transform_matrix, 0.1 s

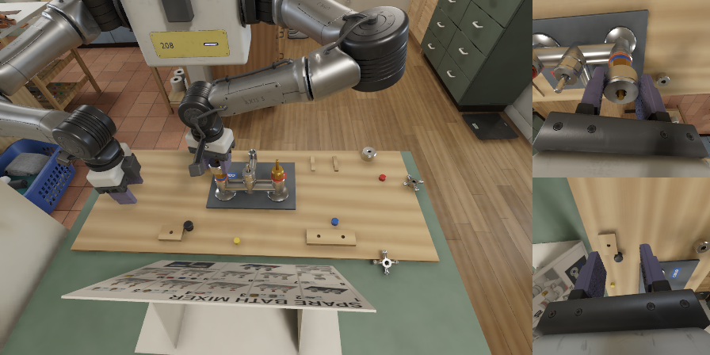R 474 -97 1010, 0 0 -100, -100 -8 0, 46. L 384 90 997, 0 0 -100, -26 -96 0, 40. Base. Camera 816 253 1485, -62 -6 -78, -4 100 -5
right matrix: 0.079 -0.997 0.001 0.474 -0.997 -0.079 -0.001 -0.097 0.001 -0.001 -1.000 1.010; gripper: 0.046
left matrix: 0.964 -0.265 -0.004 0.384 -0.265 -0.964 -0.004 0.090 -0.003 0.005 -1.000 0.997; gripper: 0.040
base: 0.000 0.000 0.000

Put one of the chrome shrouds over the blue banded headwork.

right matrix: 0.079 -0.997 0.002 0.474 -0.997 -0.079 -0.001 -0.097 0.001 -0.001 -1.000 1.010
left matrix: 0.964 -0.265 -0.004 0.384 -0.265 -0.964 -0.003 0.090 -0.003 0.004 -1.000 0.992; gripper: 0.036
